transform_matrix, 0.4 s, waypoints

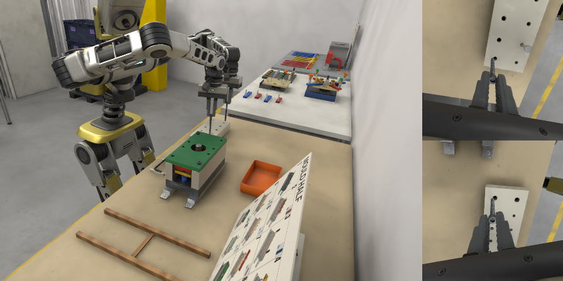R 367 150 1006, 0 0 -100, -93 -37 0, 12. L 356 328 1006, 0 0 -100, -100 -3 0, 11. Base. Camera 832 -778 1436, -39 79 -47, 88 47 6
right matrix: 0.369 -0.930 -0.001 0.367 -0.930 -0.369 -0.002 0.150 0.001 0.002 -1.000 1.006; gripper: 0.012
left matrix: 0.033 -0.999 -0.003 0.356 -0.999 -0.033 0.002 0.328 -0.002 0.003 -1.000 1.006; gripper: 0.011
base: 0.000 0.000 0.000

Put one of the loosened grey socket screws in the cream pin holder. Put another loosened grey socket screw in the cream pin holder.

right matrix: 0.370 -0.929 -0.001 0.361 -0.929 -0.370 -0.001 0.150 0.001 0.001 -1.000 0.999; gripper: 0.000
left matrix: 0.040 -0.999 -0.004 0.350 -0.999 -0.041 0.003 0.327 -0.003 0.003 -1.000 0.998; gripper: 0.000
